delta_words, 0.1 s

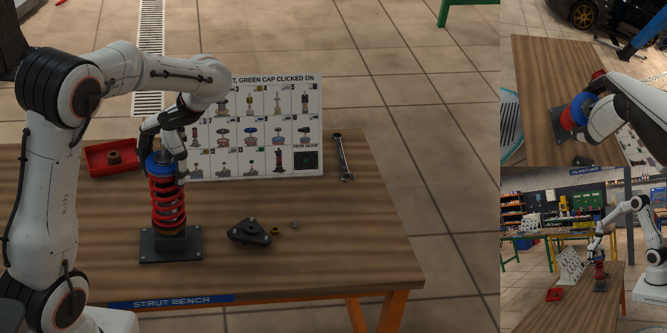R -176 917 1105, 4 98 -19, -75 16 64, 72, tips 21 21 176, 35 114 178, 9 114 179, -14 61 79, -31 59 72. Base. Camera 1861, 1 63 78, 100 -2 0

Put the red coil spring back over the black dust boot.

R right 0 open 26t500484500i499513500m500514499r500497506l500497506 B500500500
